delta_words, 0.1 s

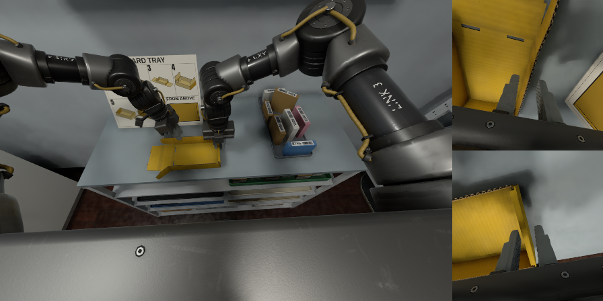R -27 516 347, 0 100 0, 100 0 7, 22. L -201 511 400, 27 96 2, -7 0 100, 26. Base. Head -3 58. Camera 584, 0 85 53, 100 0 0

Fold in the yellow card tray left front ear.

R left 4 down 23 near 1 tipaway 0 open 3 L left 1 B500500500
